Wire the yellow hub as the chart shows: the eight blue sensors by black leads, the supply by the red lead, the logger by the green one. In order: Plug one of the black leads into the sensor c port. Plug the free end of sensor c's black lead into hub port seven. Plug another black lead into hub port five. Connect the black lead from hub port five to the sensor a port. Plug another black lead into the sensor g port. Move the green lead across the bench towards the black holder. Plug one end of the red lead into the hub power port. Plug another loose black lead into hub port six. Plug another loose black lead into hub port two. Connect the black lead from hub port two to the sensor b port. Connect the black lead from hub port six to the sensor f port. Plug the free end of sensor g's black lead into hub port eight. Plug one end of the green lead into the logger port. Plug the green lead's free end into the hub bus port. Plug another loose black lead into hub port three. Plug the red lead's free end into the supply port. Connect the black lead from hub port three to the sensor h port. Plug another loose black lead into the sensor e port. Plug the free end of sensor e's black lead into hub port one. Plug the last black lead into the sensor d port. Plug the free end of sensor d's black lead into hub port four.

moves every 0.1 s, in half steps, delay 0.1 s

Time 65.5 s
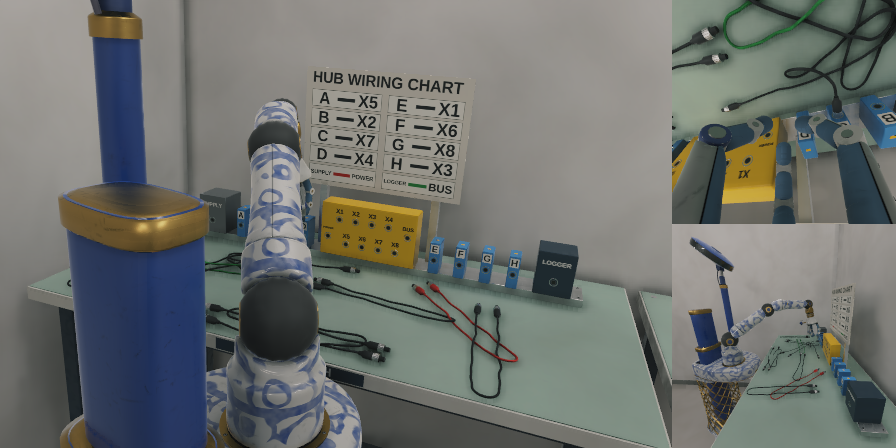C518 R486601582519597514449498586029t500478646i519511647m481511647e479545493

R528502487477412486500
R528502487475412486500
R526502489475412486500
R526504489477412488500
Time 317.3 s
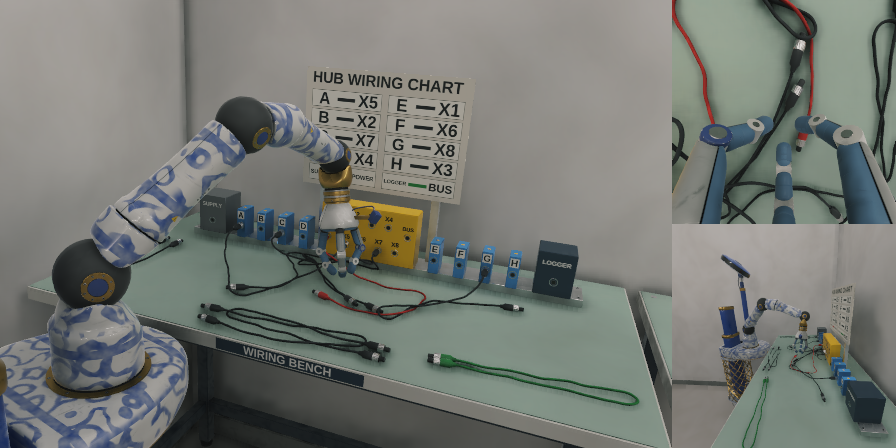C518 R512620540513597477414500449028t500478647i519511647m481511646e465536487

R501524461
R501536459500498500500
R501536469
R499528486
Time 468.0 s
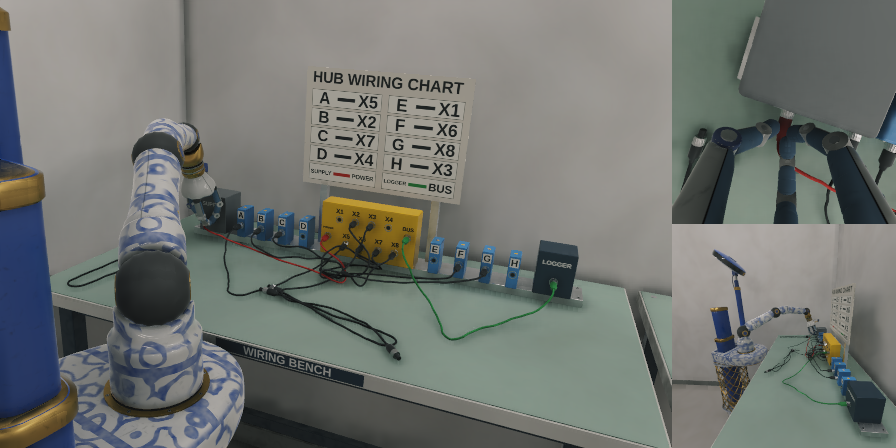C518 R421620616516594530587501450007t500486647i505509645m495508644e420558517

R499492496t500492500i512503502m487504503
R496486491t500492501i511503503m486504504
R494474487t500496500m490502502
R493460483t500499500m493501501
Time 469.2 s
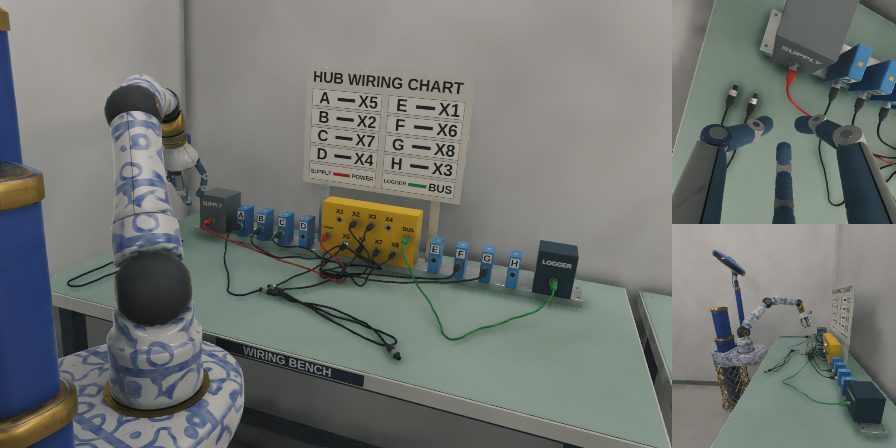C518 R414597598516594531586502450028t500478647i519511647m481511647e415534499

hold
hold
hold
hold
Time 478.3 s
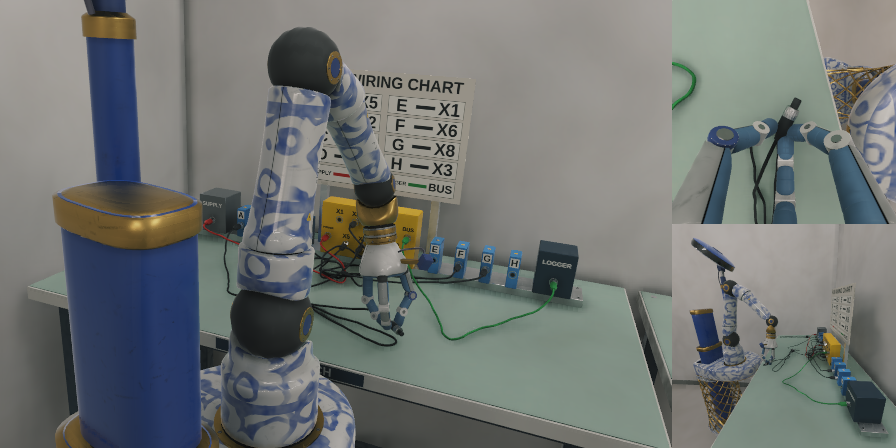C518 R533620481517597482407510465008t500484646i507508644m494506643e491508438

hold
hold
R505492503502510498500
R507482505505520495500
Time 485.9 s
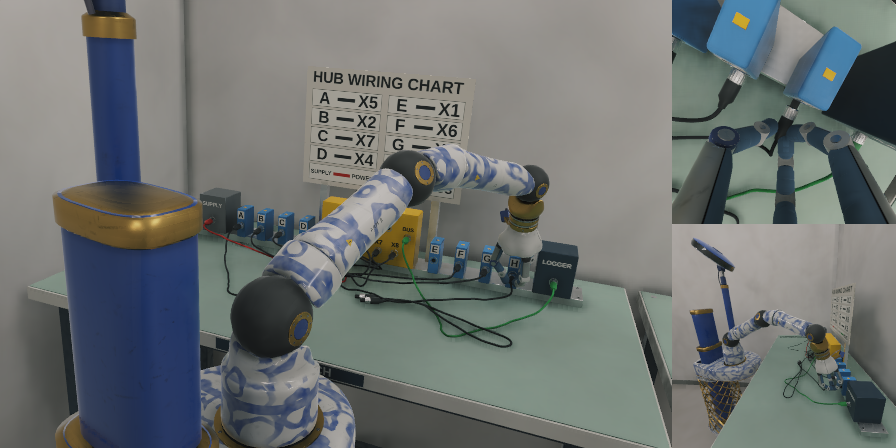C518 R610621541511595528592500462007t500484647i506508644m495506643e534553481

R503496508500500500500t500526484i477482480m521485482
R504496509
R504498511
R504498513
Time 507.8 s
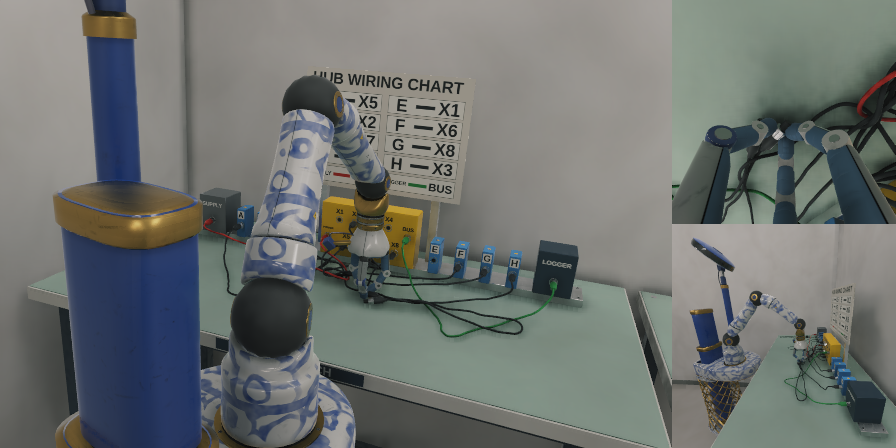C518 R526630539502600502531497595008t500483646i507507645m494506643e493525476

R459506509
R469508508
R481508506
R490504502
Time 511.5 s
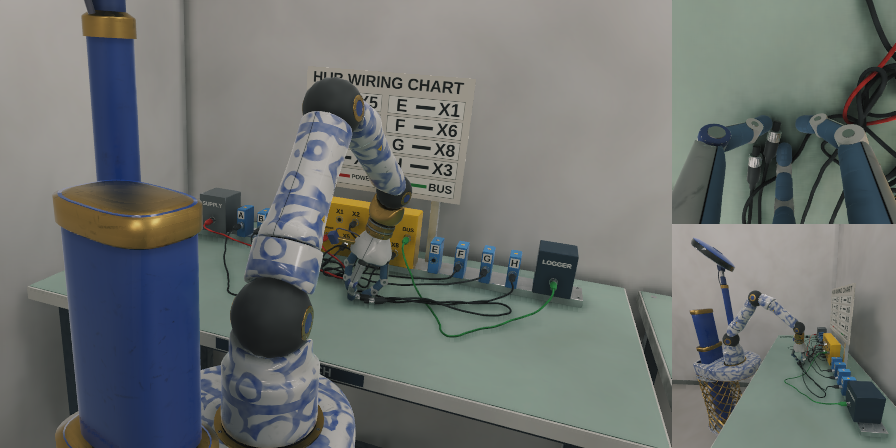C518 R522631538476596511542500591030t500477647i520512646m481511646e502525474

R500506498492484477500
R498506498491480471500t500505500i496498500m502498501
R500506498493478471500t500501500i496497500m502498501
R500506500495482474500t500499500i496497500m503498501
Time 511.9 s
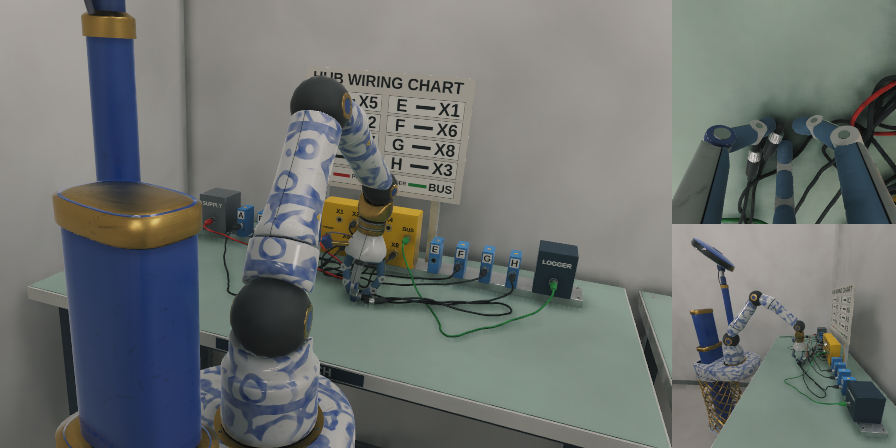C518 R522632538493600504530498595020t500482647i516509647m485510646e495525475

R500506498496488480500i496497500m503497501
R500506498498494490500i495498500m504497500
Ri495498500m504496500
Ri495498500m505496500
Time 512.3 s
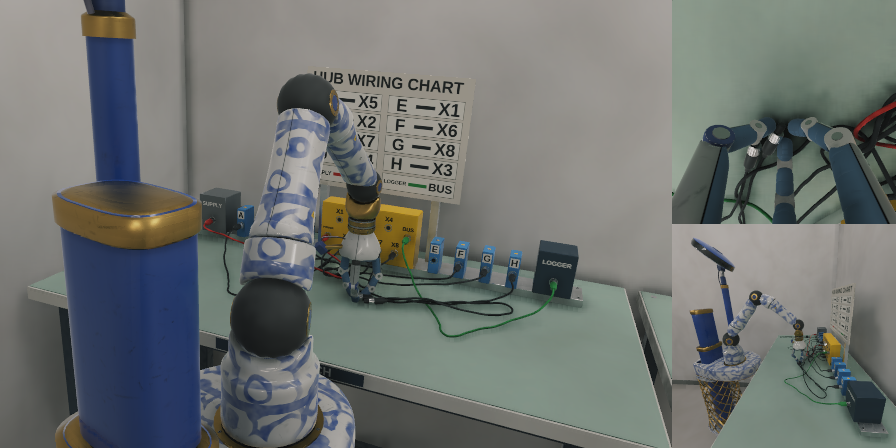C518 R522632538502600503524497597015t500481646i511506647m488508647e492525476

R500504500i495497500m505496500
R498502500i496497500m505496500
R494498501i495497500m505496499
R482496503500500500500t500501500i498499500
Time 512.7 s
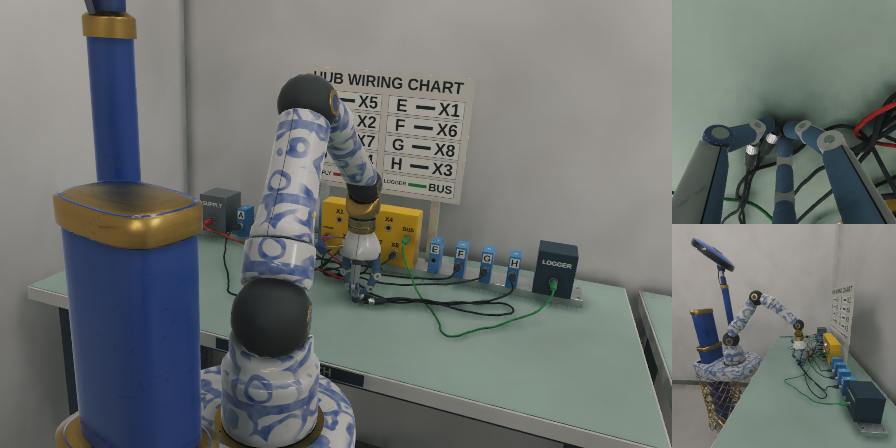C518 R522632538502600503524497597010t500479647i506504647m491506648e492525475

R472496505t500508497i492496495m509494494
R462496505t500513495i487493490m514491490
R456498506t500508496i491495493m510494493
R454502506t500509496i490495493m511493492
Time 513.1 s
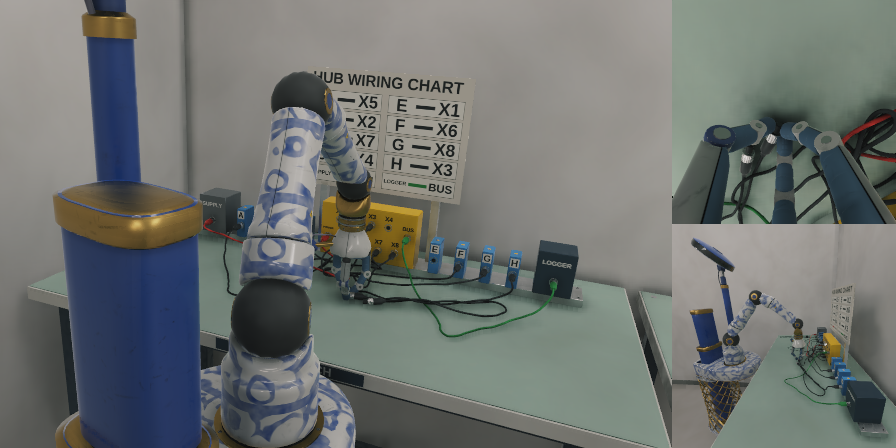C518 R516631539502600503524497597005t500481647i504501646m493505647e489524475

R462506505t500510495i489495492m513491491
R480506502t500511495i487494492m514491491
R496504499t500512495
Ri487493491m515490490
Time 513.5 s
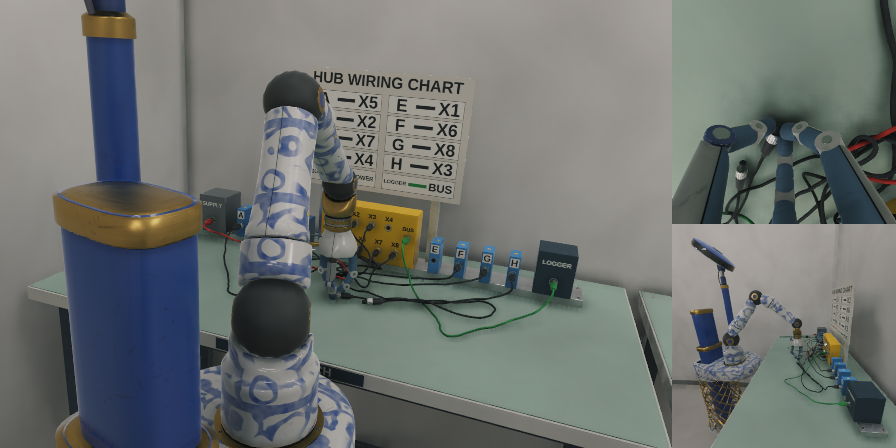C518 R510632539502600503524497597005t500482646i504501645m493505646e486524475

Rt500513494i485492489m517489488
Rt500514493i483491487m518488486
Rt500515493i482491487m519487486
Rt500511495i486493491m515490490
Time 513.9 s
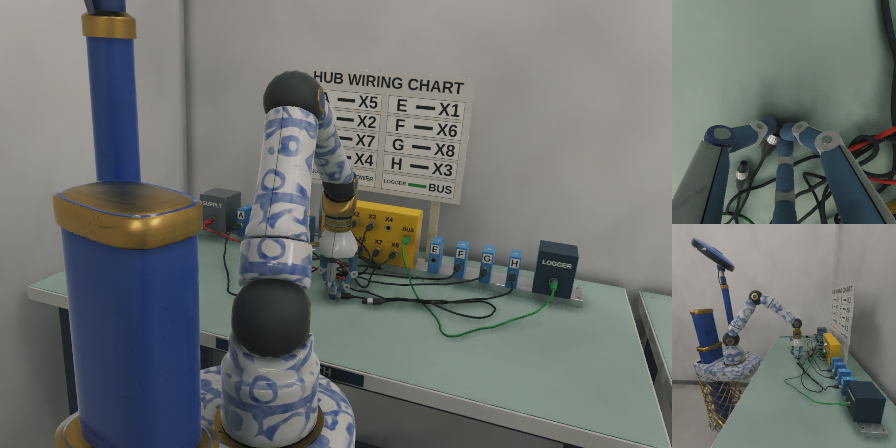C518 R510632539502600503524497597004t500482646i504501645m494505646e487524475

Rt500504498i495498497m505497497
Rt500499500i501500500m499500500
Rt500499500i501501500m499501500
Rt500498500i502501500m498500500
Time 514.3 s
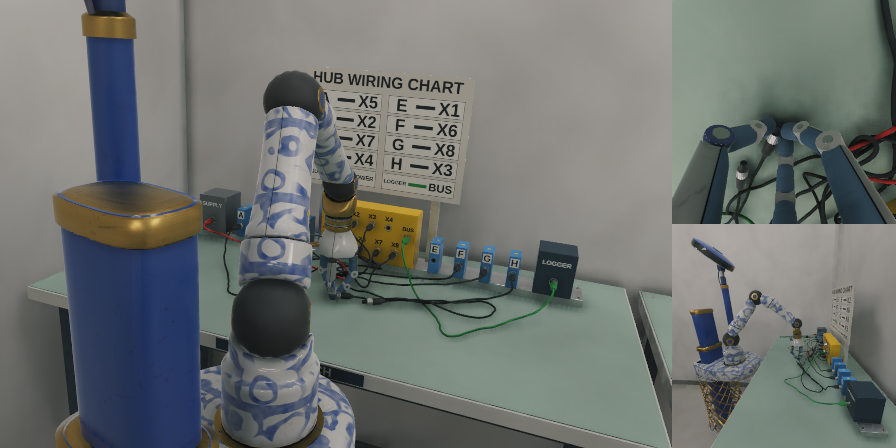C518 R510632539502600503524497597007t500481646i505502645m493507647e487524475

Rt500497500i502501500m498501500
Rt500494500i506503500m494503500
Rt500491501i512507501m488505500
Rt500491501i511507501m487505500
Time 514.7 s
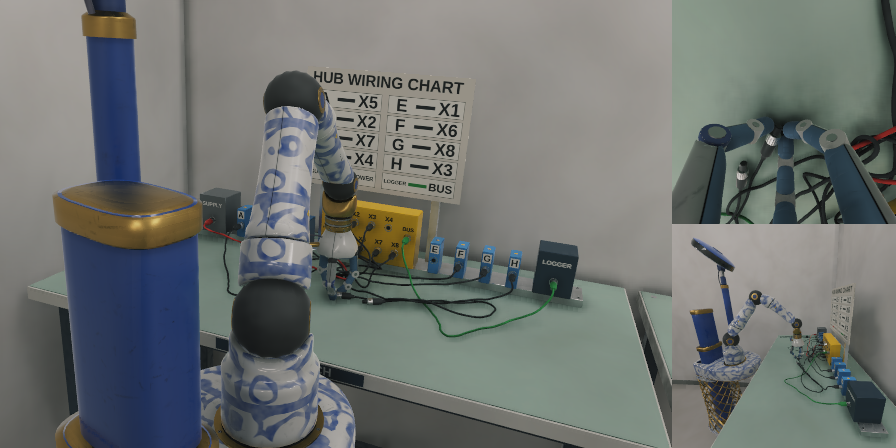C518 R510632539502600503524497597014t500478645i509504645m490508646e487524475

R500500500t500491501m491503500
Rt500493501m498500500
Ri502501500
Rt500497501i501501500
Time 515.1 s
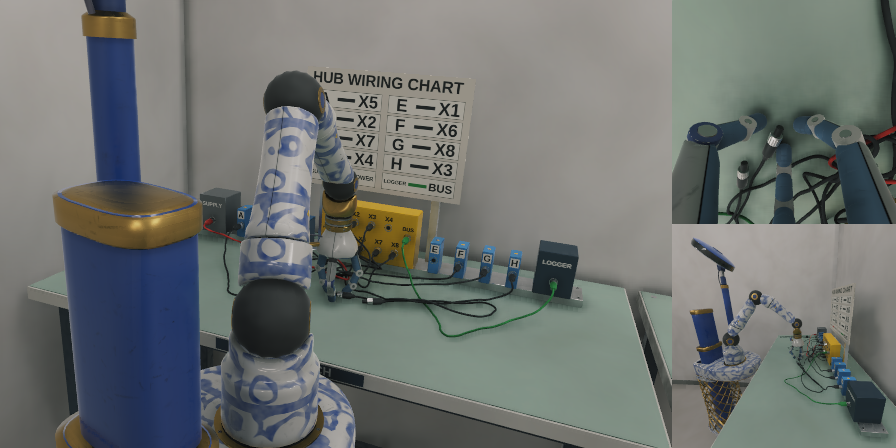C518 R510632539502600503524497597033t500470646i518510646m480512646e487524475

hold
Rt500499501
hold
R500500500t500500501
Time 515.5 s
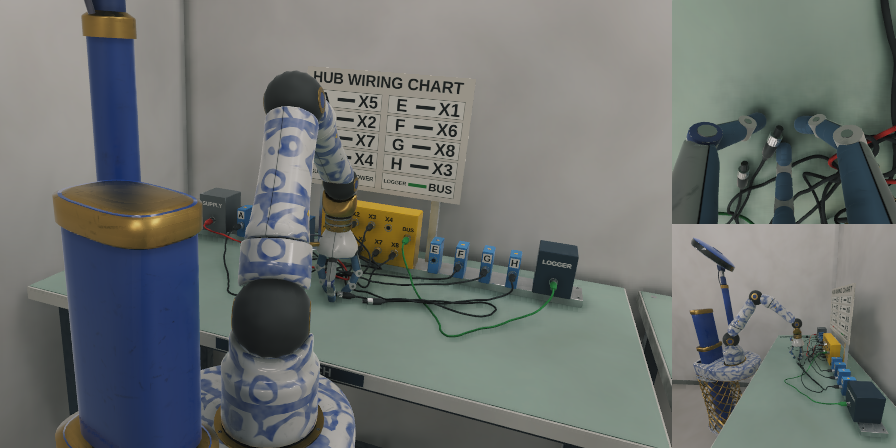C518 R510632539502600502524497597033t500470646i519511646m481511646e487524475

R500494500t500500501
R502486500
R506480499501496508500t500502500
R514480498501494518500t500504499
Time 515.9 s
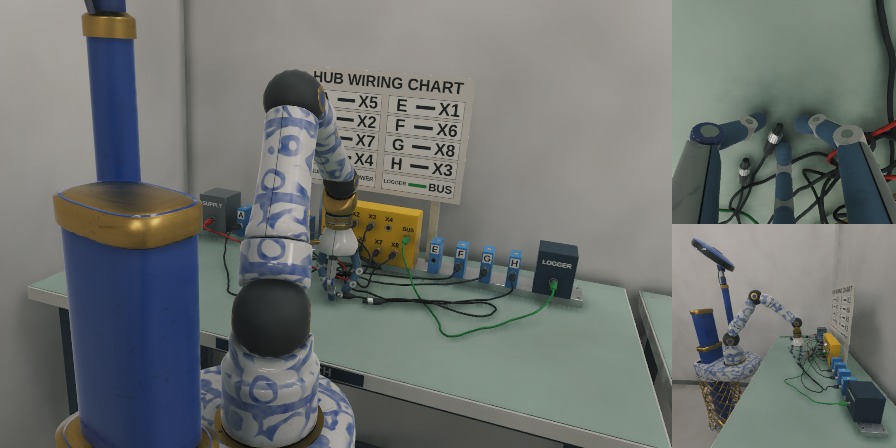C518 R510630539500600503523497597033t500470647i519511646m481511646e487523474

R528484495501490526500t500505499
R539490493502488532500t500506499
R537494493503490530500t500505500
R530498495504492524500
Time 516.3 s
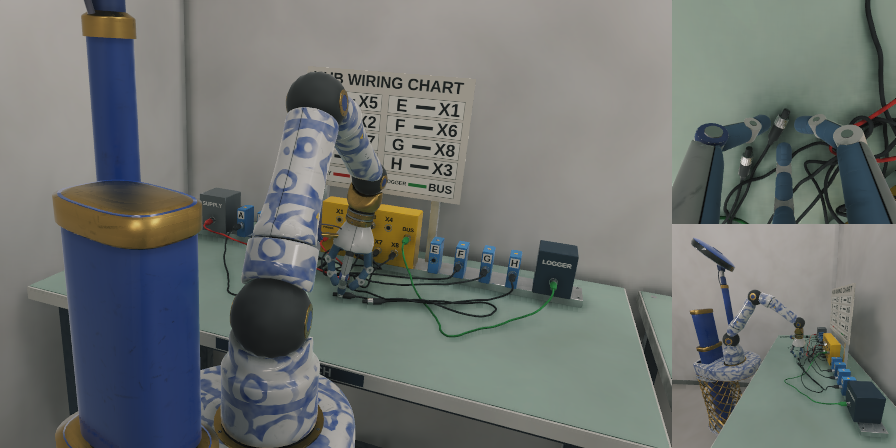C518 R516627538480598503516500599029t500477646i519511646m481511646e499524474

R516500497502496514500
hold
hold
hold
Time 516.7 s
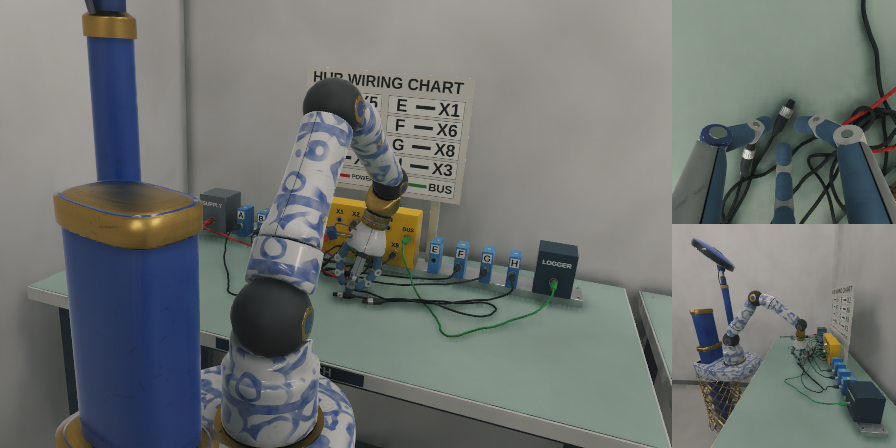C518 R518627538474596504514500599028t500478646i519511646m481511646e502525474

R500504500
R502510500
R504514501500498500500
R504516501
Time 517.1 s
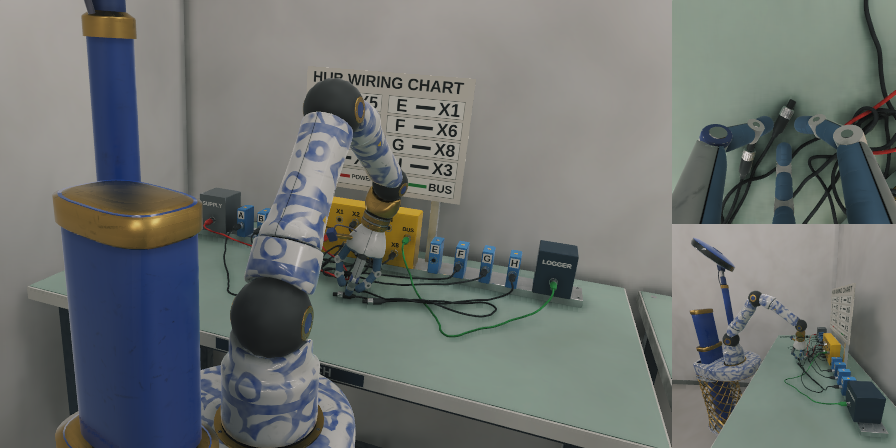C518 R518629538474596504514500599028t500478646i519511646m481511646e502526474

R502514502
R500510500
R500506500
hold
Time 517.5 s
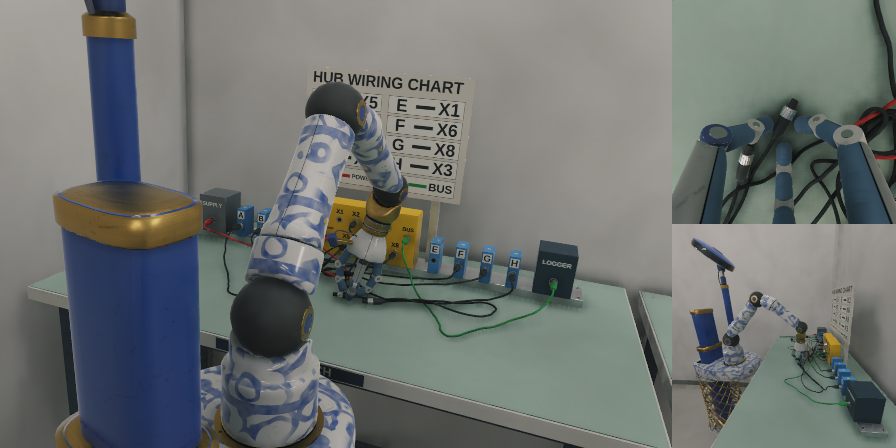C518 R519631538474597504513500599028t500478646i519511646m481511646e503527476

R500502500
Rm499500501
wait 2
R500506500494500501500t500505500i496498500m502498501
R498508500490500500500m503498501
R498510500487500498500t500505500i496498500
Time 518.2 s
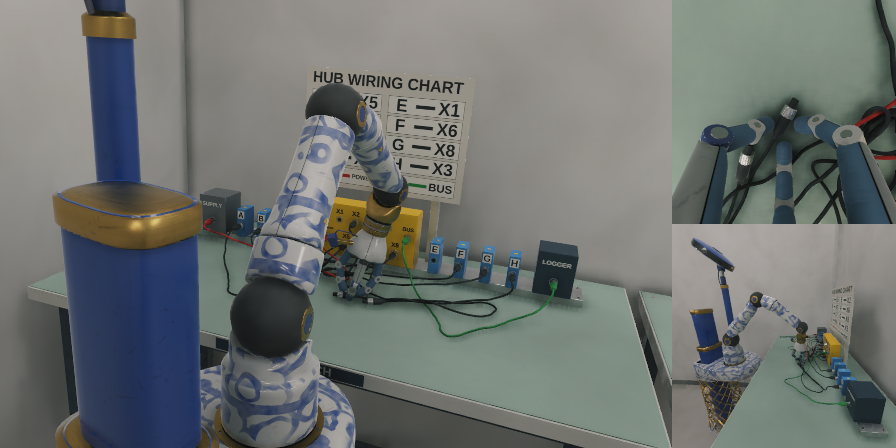C518 R519632538474597501514503599020t500482647i516510646m486509645e503528477

R498512500489500498500t500505500i496497500m501499501
R498512500492500499500t500499500i501500500m501499502
R498512500492500501500t500503499i497498499m499500501
Rt500509495i490493494m504496497
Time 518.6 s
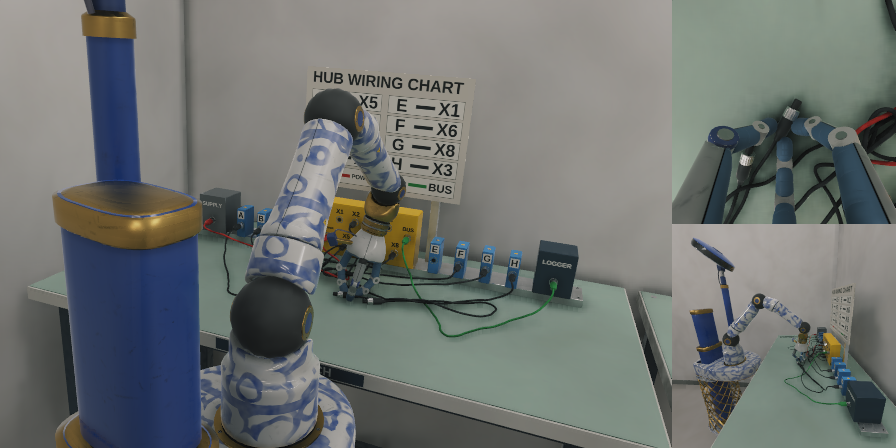C518 R519633538475597495514508599015t500482647i515509647m490507644e502530479

Rt500516492i483489490m509493494
Rt500518491i482488489m512492493
Rt500516492m513491492
Ri487489491
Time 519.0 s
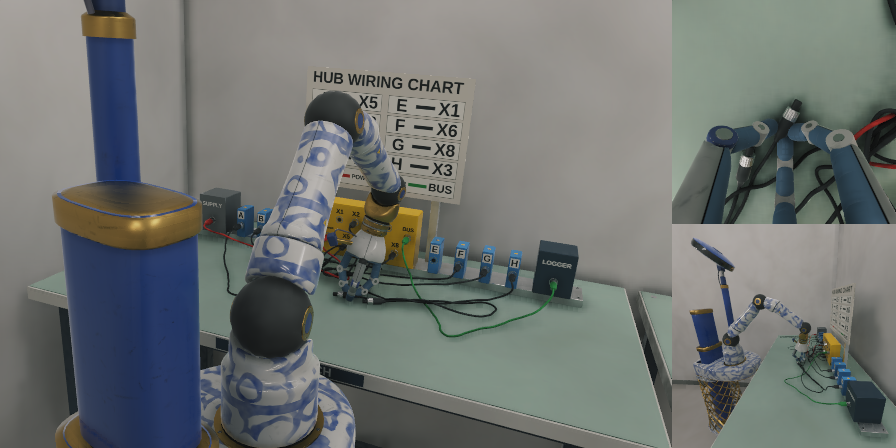C518 R519633538475597494514510599009t500484646i508508644m493506643e503531480

hold
R498502500
R498494500
R498480502
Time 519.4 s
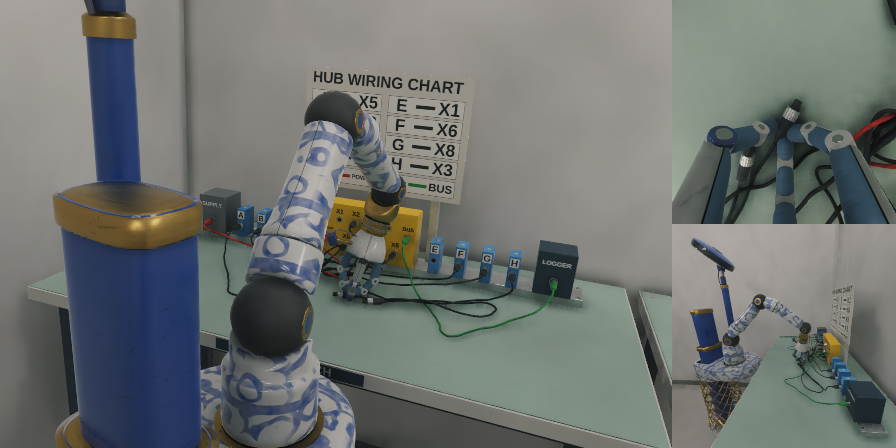C518 R519633538475597493514510599008t500484646i507508643m493506643e503531480

R500466500t500514494i492491494m508493495
R502454500t500512495i495492495m506495496
R502448500
R500452500i494492495
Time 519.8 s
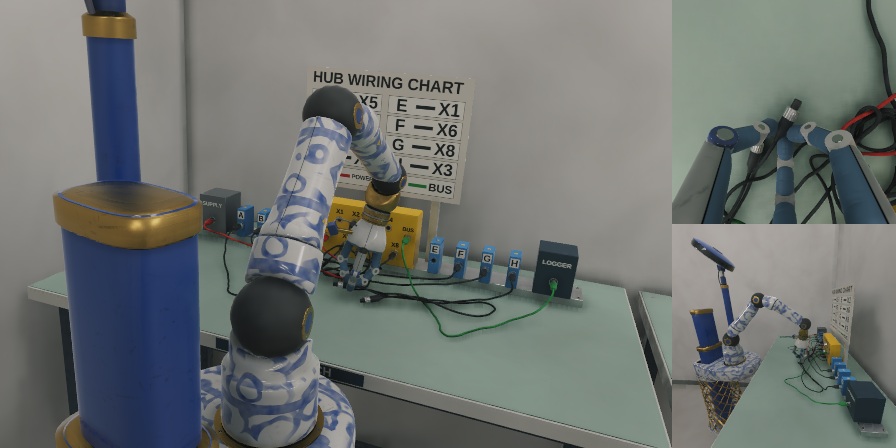C518 R519625538475597494514510599008t500484646i507508643m493506643e502529478

R500462500
R500478502
hold
hold
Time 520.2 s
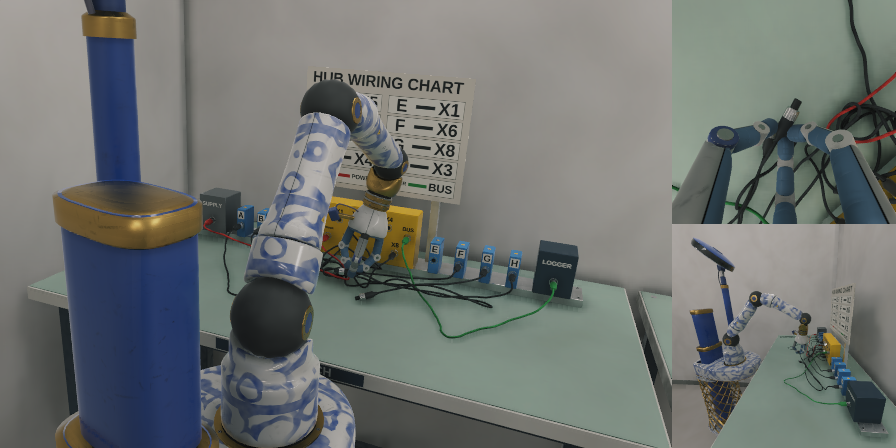C518 R519619538475597494514510599008t500484646i507508643m493506643e501526476

hold
hold
R507494495499508496500
R516486489499520494500
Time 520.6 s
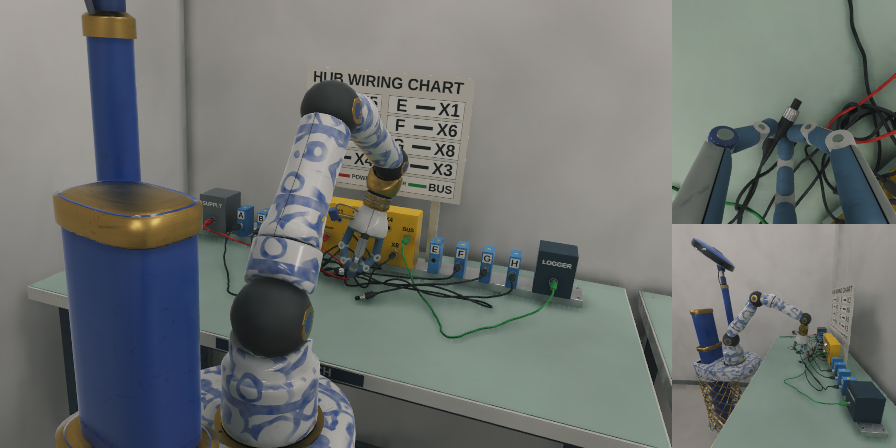C518 R519619538475597494514510599008t500484646i507508643m493506643e501526476

R529478481501534492500
R541472478502548487500
R557468476501562486500t500513494i493491495m507494495
R569466477504574487500t500515493i491490493m509492494
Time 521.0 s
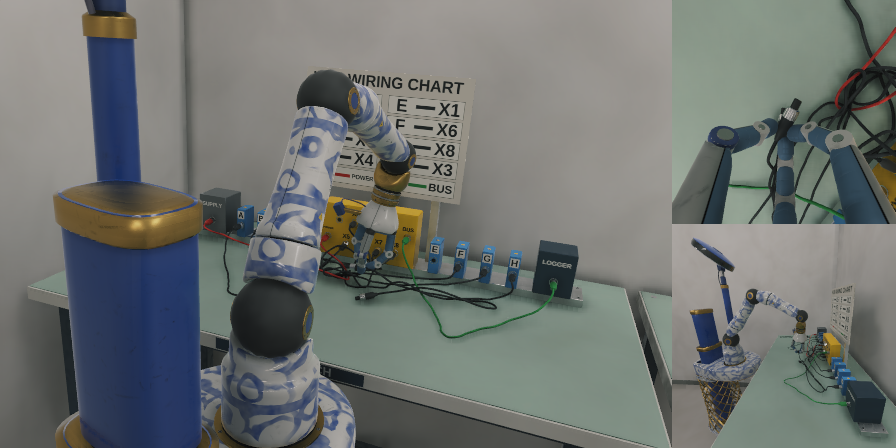C518 R528613534482598502548506588008t500484646i507508643m493506643e499521469

R580472483508580488500t500516492i489489492m511491493e491484475
R584480493510580490500t500517491i488488491m512491492
R582492505511580492500
R584502515513580494500
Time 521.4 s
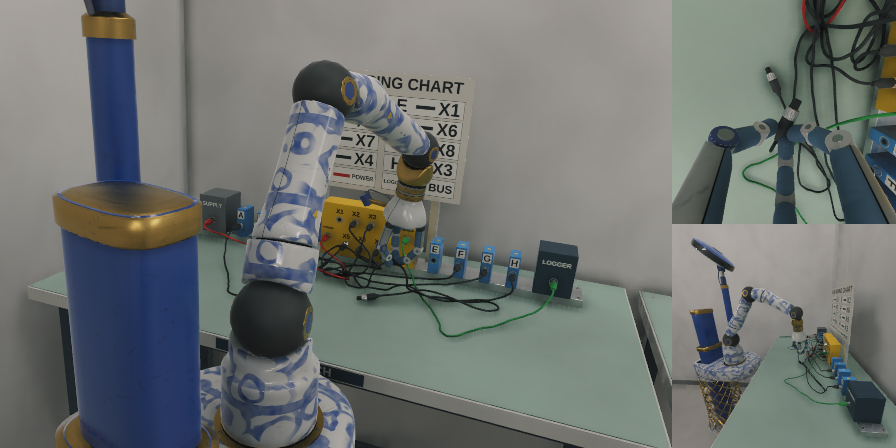C518 R543609532492599514585499553008t500484646i507508643m494506643e498519465

R578516529518582497500
R568526540520580500500
R554536553523578502500
R539542560523574504500
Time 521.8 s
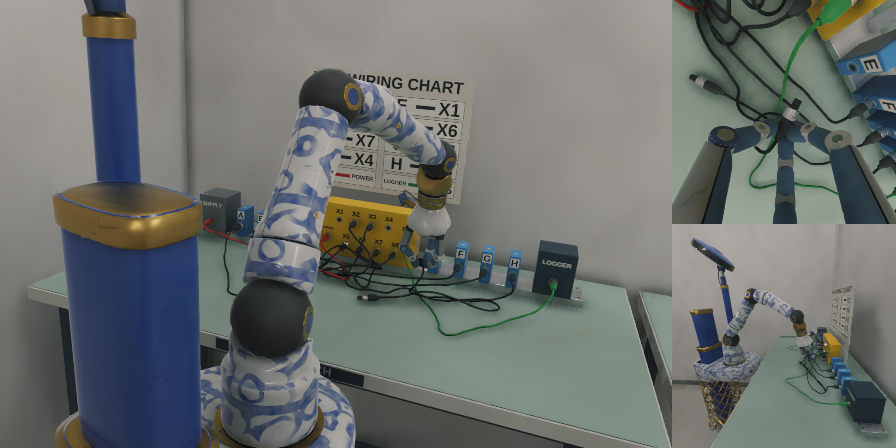C518 R559612539505596527600496497008t500484646i506508643m494506643e501522470

R524542557519556505500
R515536550514534501500
R509528539508516499500
R503522528504504499500
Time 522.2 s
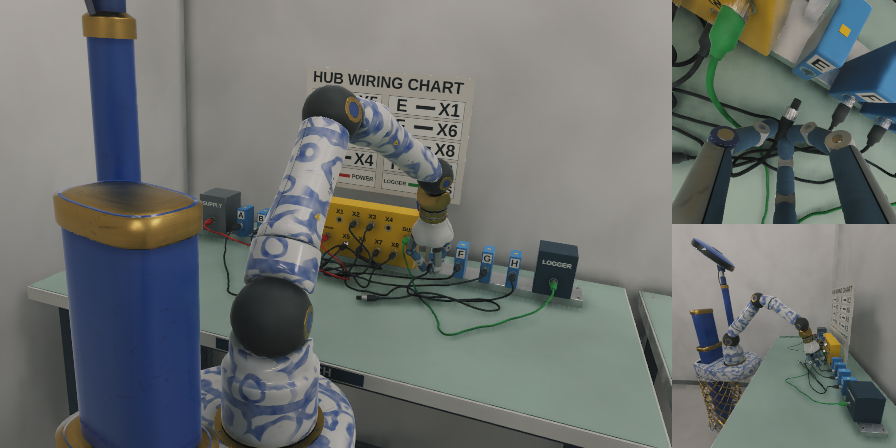C518 R565621551514593535592501461007t500484646i506508643m494506643e502530479

R499512514t500515493i491490493m509492494
Rt500512494i494492495m506494496
hold
hold
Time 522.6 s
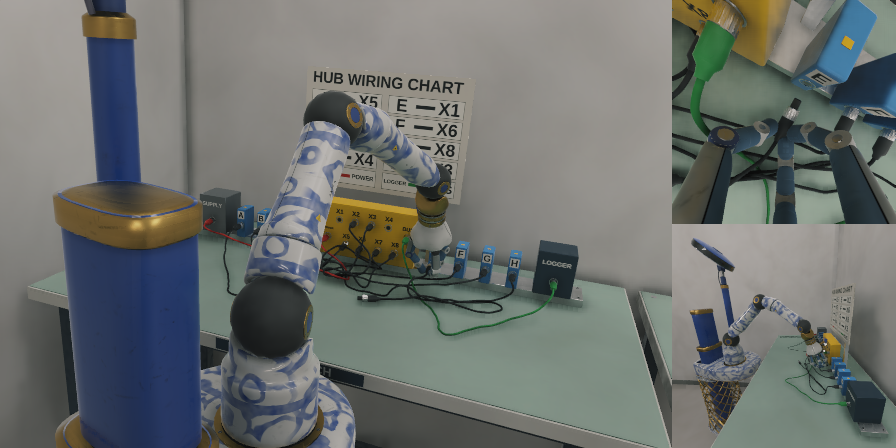C518 R564622553514592535592501461008t500484647i506508643m493506643e502531480

hold
R506496511496500501500
R509492519492500501500
R509494519
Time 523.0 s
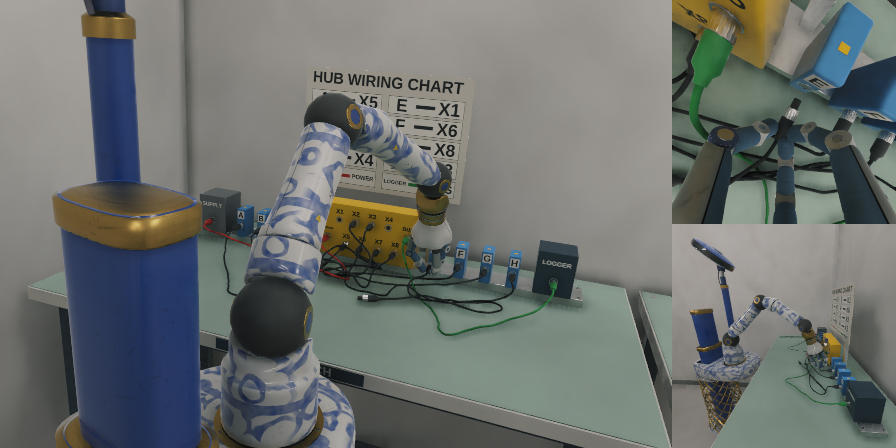C518 R565621555514593534592501461008t500484647i506508643m493506643e502532481

R506496513498500500500
R504498509
R503502508
R501500506
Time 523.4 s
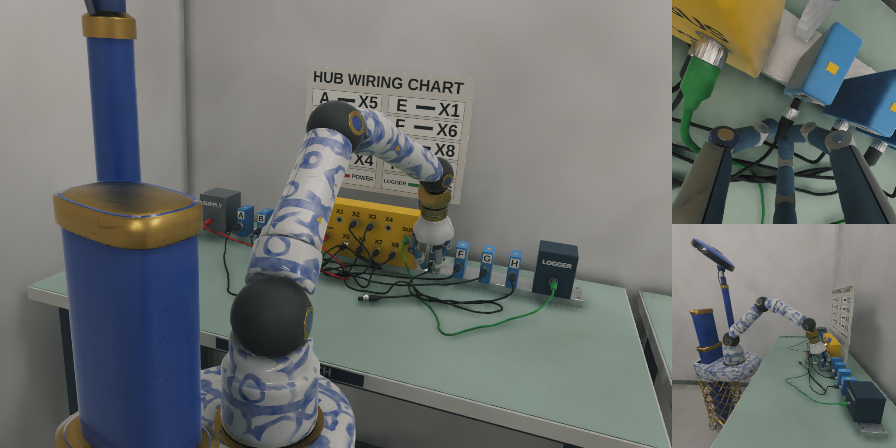C518 R566621557513594532592500461008t500484647i506508643m493506643e503535484

R501498504
R503498504
R503500506
Rt500513494i493491495m507493495
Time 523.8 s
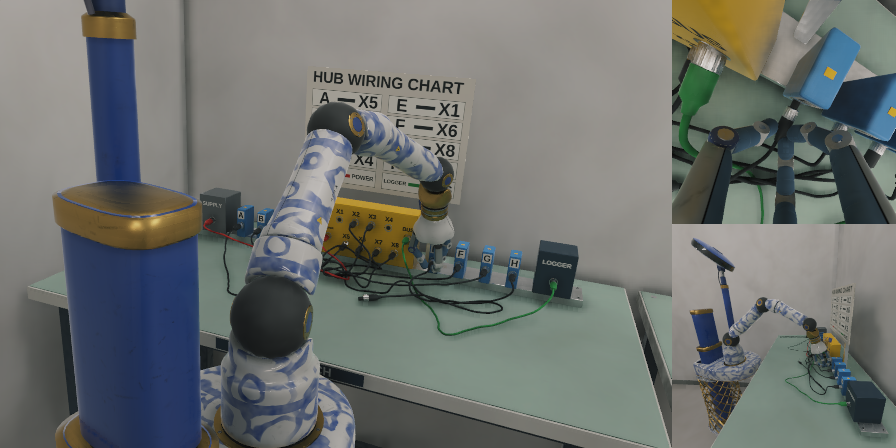C518 R566621558513594532592500461008t500484647i506508643m493506643e504536485

Rt500515493i491490494m509492494
R502498502t500517492i489489492m511491492
Rt500518491i488488491m512491491
Rt500520489i485486488m516489488
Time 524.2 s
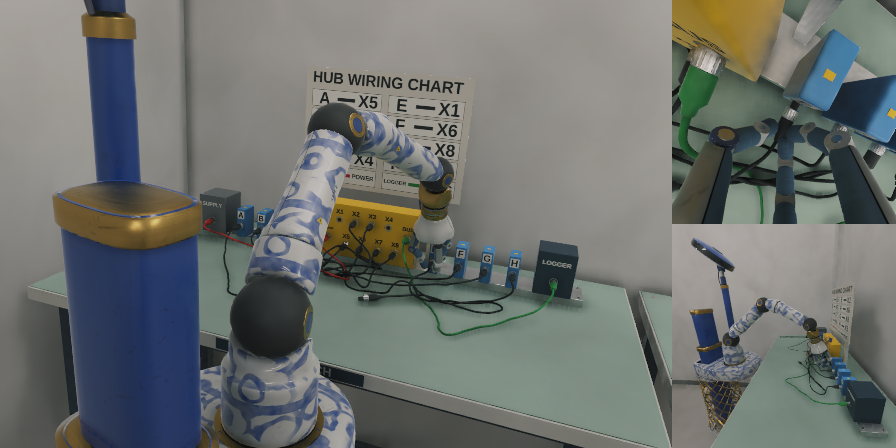C518 R566621558513594532592500461008t500484647i506508644m493506643e504536485

R503498504t500525485i480483482m521486483
R503496506t500526484i479483481m522485482
R503496508
R506496509
